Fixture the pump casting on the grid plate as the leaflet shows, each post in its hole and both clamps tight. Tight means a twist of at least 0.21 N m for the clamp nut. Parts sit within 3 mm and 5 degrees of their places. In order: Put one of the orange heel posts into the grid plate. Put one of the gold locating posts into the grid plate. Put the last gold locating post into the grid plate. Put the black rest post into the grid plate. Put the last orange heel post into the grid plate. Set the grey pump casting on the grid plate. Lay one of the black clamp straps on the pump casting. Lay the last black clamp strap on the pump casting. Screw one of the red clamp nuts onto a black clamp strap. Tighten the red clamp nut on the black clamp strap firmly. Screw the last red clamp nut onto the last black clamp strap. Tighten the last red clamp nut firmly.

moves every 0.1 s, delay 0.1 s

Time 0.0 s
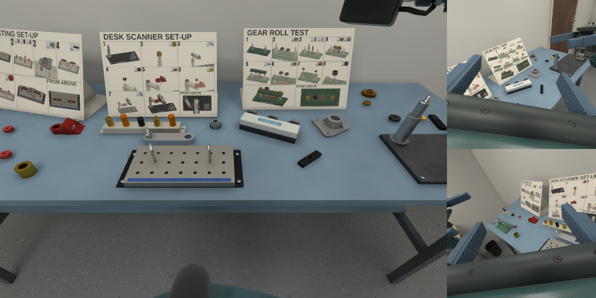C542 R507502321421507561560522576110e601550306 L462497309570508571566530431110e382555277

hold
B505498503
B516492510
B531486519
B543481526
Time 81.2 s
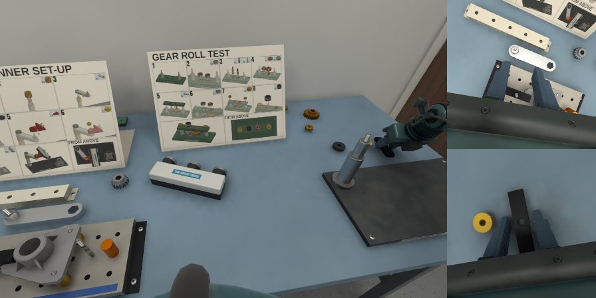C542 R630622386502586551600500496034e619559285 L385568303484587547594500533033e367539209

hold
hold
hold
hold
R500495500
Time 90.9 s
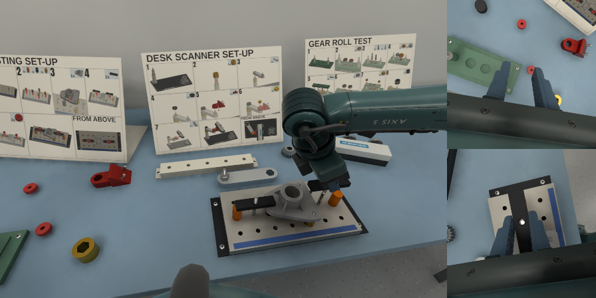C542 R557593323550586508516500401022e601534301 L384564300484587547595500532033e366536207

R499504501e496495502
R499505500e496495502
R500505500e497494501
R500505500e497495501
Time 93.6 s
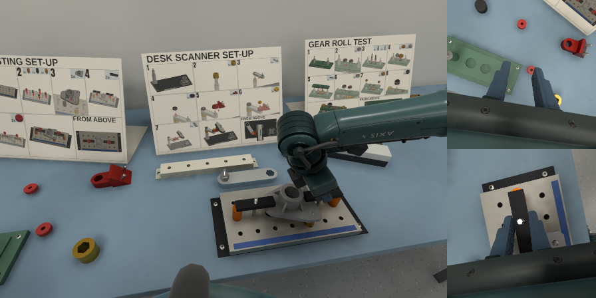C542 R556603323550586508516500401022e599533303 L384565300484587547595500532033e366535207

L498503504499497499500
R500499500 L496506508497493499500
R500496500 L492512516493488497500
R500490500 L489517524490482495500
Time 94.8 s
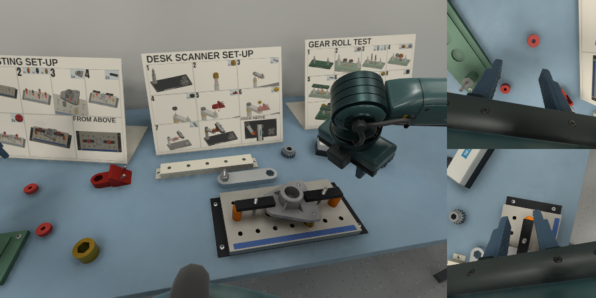C542 R567583327540587529557501418034e615527286 L372586329492600505548500588055e370547253

R524479507500469500500 L494539517498488495500
R524479507499469500500 L496537510500493497500
R523478507500469499500 L497528505501497499500
R522479506500470499500 L498518502
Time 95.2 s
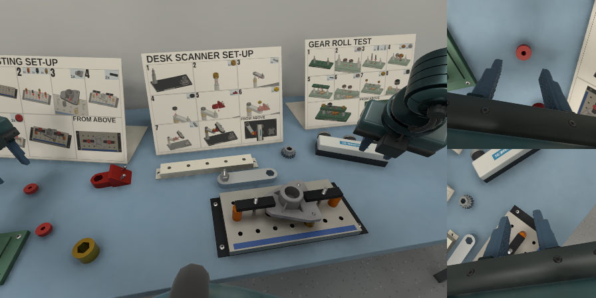C542 R577574330524587544587500451034e627532266 L370602336501600499531500595055e375552262

R521481506500472500500 L500509501
R518484505500476500500
R513488503500483500500
R508493502500489499500
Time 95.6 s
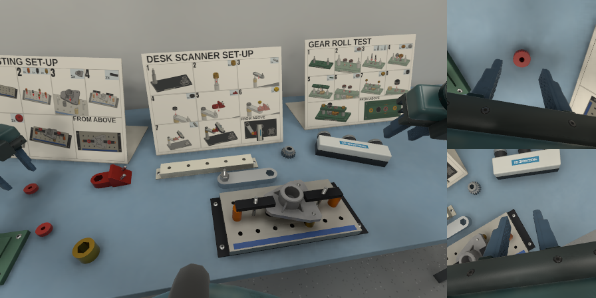C542 R585566332505587550599501489034e632539252 L370607337501600500530500595055e375554262

R503497501 L499500500
R501499500500498500500
hold
R500500500
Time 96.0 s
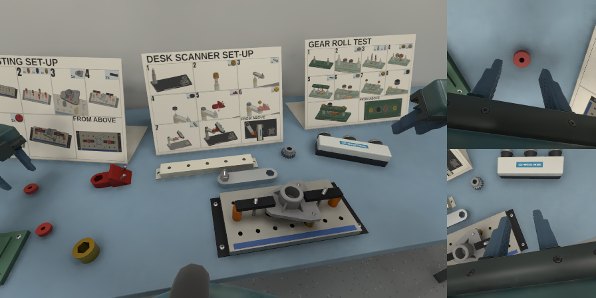C542 R587564333501587550600500499034e632540249 L370607337501600500530500595055e375554262

L500501500500500500488
L500506500
L501512500
L501520500499499500500
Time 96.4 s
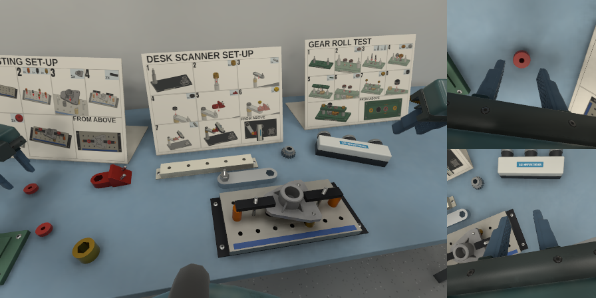C542 R587564333500587550600500499034e632540249 L370608337501600500530500595043e375554262

L501526500
L501524500500500501500
L501517500
L501508500
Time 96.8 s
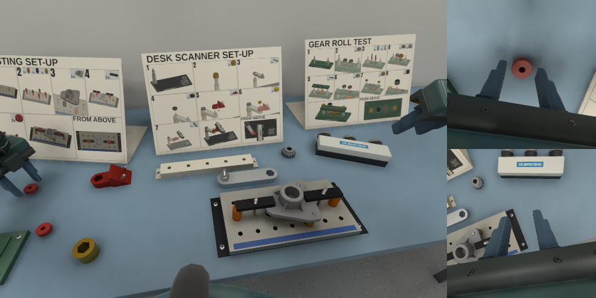C542 R587564333500587550600500499034e632540249 L370617337500600499529501596043e376558262

L500503500
hold
L500500500500500500460
L500500500500500500460
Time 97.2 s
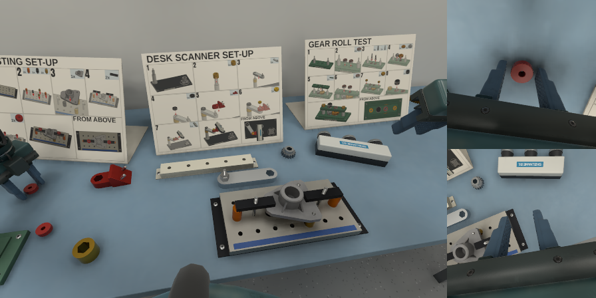C542 R587564333500587550600500499034e632540249 L370619337500600500529500596043e377558262

L500500500500500500460
L500500500500500500467
hold
hold
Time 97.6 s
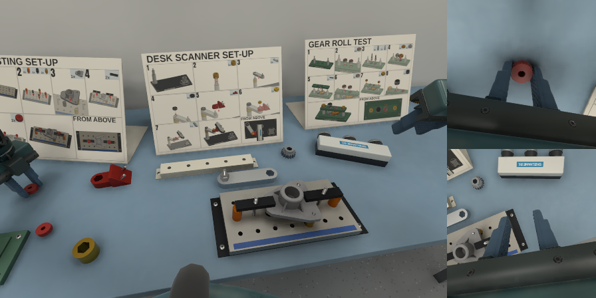C542 R587564333500587550600500499034e632540249 L370619337500600500529500596029e376558262

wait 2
L500494500
L500486500
L503472500
L509462499
L520457498
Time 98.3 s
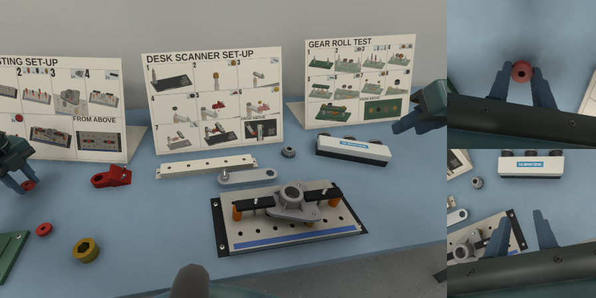C542 R587564333500587550600500499034e632540249 L371613337500600500529500596029e376556262

L531459496500501499500e496485499
L541466494
L548474493499502500500
L552482492
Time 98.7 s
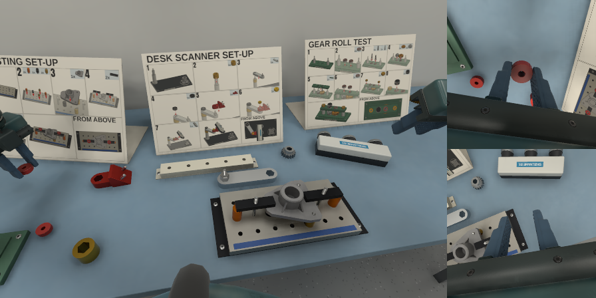C542 R587564333500587550600500499034e632540249 L382597335500600500530500595029e374551261

L555487493
L556493492500502499500
L557496492
L556498492499502499500
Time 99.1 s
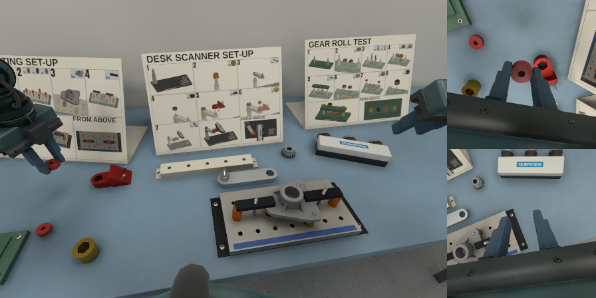C542 R587564333500587550600500499034e632540249 L404591332499600500532500595029e376551264

L556499492499502500500
L556499492500502500500e515497521
L556499492e517494522
L556499492500502499500e520493524
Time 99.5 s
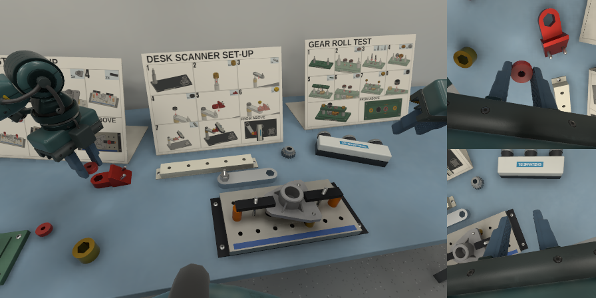C542 R587564333500587550600500499034e632540249 L428590328499600500535501594029e382552272

L557499492e524491526
L556499492500502500500e526492526
L556498492500502500500e530495526
L556499491
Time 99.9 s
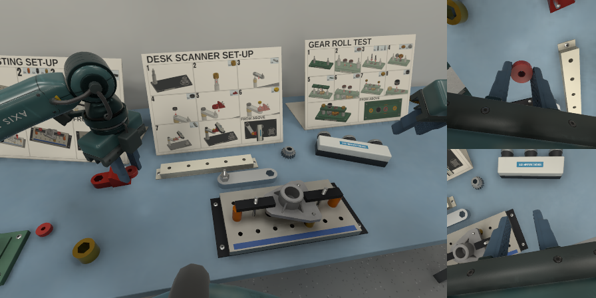C542 R587564333500587550600500499034e632540249 L451590325499600500537500593029e391549283

L556499491500501499500
L556499492500502499500e539491523
L555499492e540486521
L555499492500502500500
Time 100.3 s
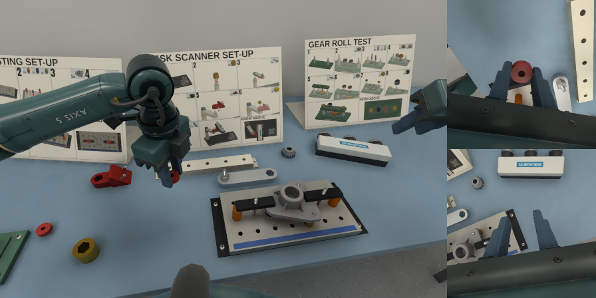C542 R587564333500587550600500499034e632540249 L475589322499600500539501592029e407547293

L555501492500502500500
L555501492500502500500
L554503492
L550505492500502499500
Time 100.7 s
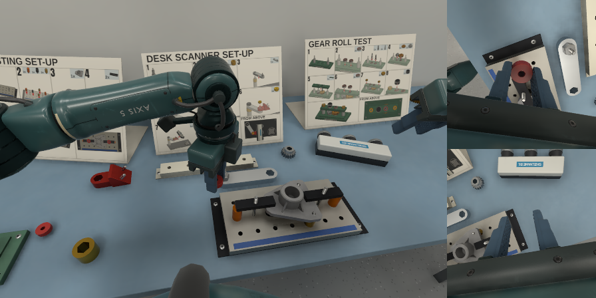C542 R587564333500587550600500499034e632540249 L497589318498600499542501591029e426544300

L543507493
L528509496
L514510498
L504507500
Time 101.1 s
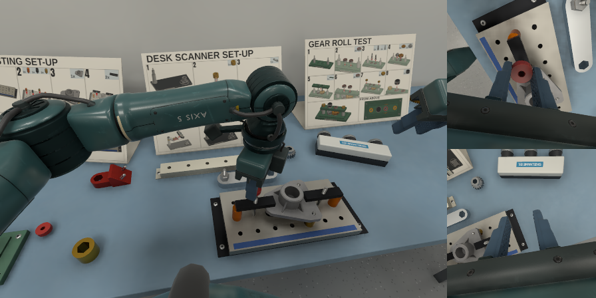C542 R587564333500587550600500499034e632540249 L515592316499600499543501590029e442545302

L501503500
hold
hold
hold
L499501500501501501500
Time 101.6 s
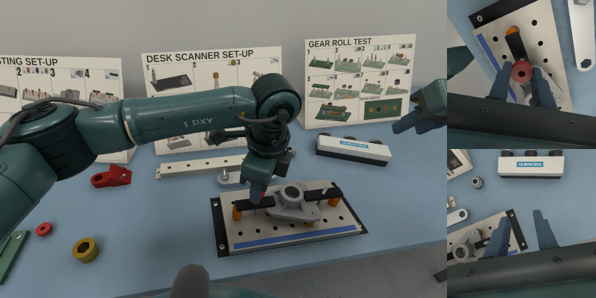C542 R587564333500587550600500499034e632540249 L516594316499600499543501590029e443546302

L499503500
L500504500
L500505500
L500505501
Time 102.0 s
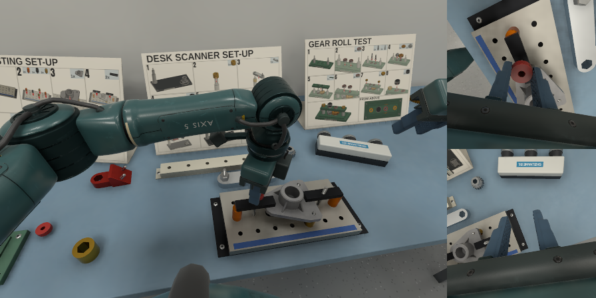C542 R587564333500587550600500499034e632540249 L516595316498600500544500590029e443546302

L500504500
L500504500
L500505500
L500505500
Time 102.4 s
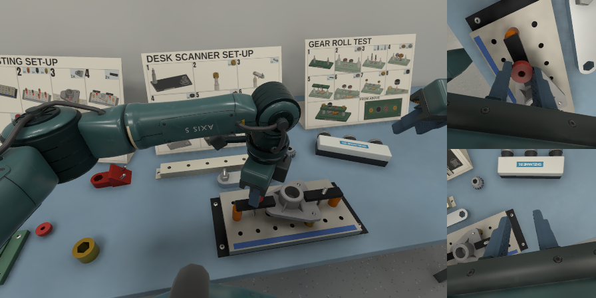C542 R587564333500587550600500499034e632540249 L516597316498600500544500590029e443547302

L500505500
L500505500
L500504500
L500503500
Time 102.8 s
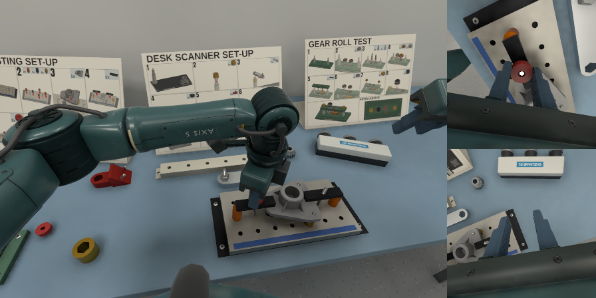C542 R587564333500587550600500499034e632540249 L516599316498600500544500590029e443548301

hold
hold
L500501500500523500500
L500501500500546500500
L500501500500557500500
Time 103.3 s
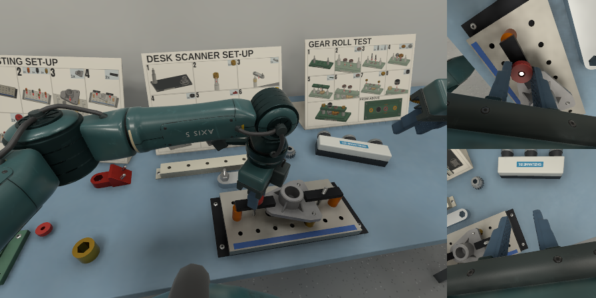C542 R587564333500587550600500499034e632540249 L516599316499600500562501579029e443548302

L500501500500558500500
L500501500500559500500
L500501500499558501500
L500501500499558501500
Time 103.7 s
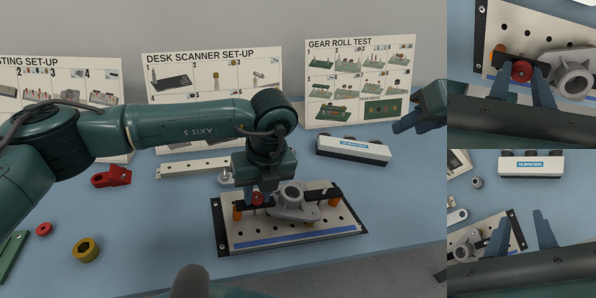C542 R587564333500587550600500499034e632540249 L516599316499600501600501507029e443546302

L500501500499558501500
L500501500500558501500
L501501500500558501500
L501501500500558501500
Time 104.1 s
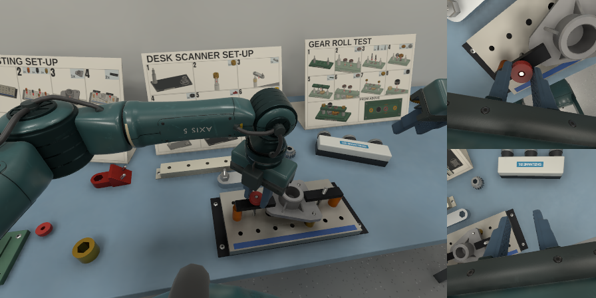C542 R587564333500587550600500499034e632540249 L516599316499600500573501431029e443545302

L501501500500558501500
L501501500499558500500
L501501500499558500500
L501501500500558500500
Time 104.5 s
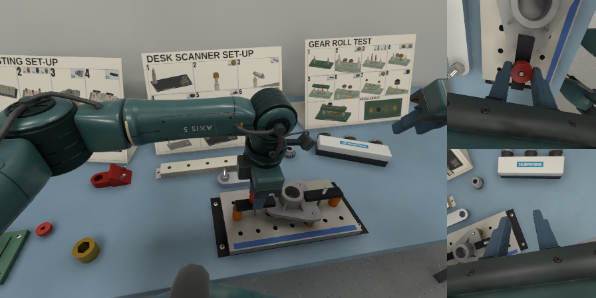C542 R587564333500587550600500499034e632540249 L516599316499600500498500400029e443544302

L501501499499558501500
L501502499499558501500
L501501499499558501500
L501501499499558500500
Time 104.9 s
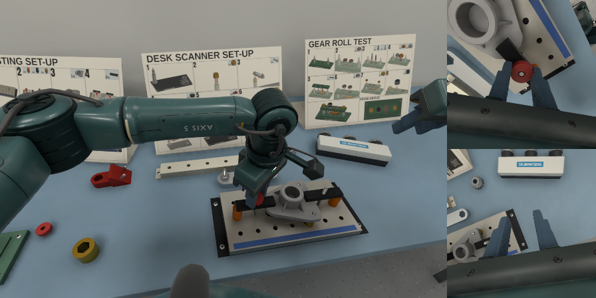C542 R587564333500587550600500499034e632540249 L516599316499600500425499434029e443543302

L501501499499558501500
L500501499499558501500
L500501499499558501500
L500501499499558501500
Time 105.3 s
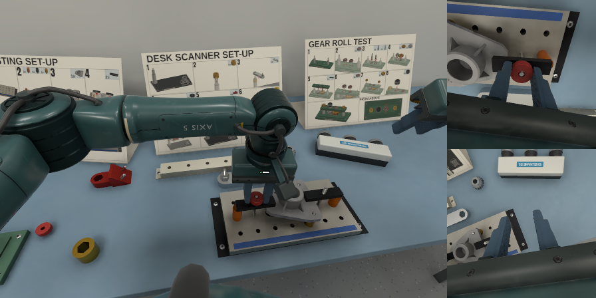C542 R587564333500587550600500499034e632540249 L516599316499600501401499511029e443542302

L500501499499558501500
L500501499499558502500
L500501499499554502500
L500501499500535501500
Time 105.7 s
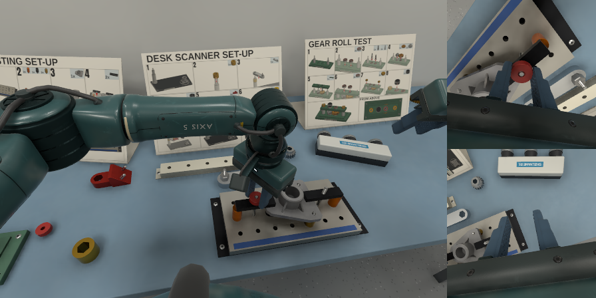C542 R587564333500587550600500499034e632540249 L516600316499600500441499581029e443541302

L500501499500514501500
hold
hold
L500500500500500500500
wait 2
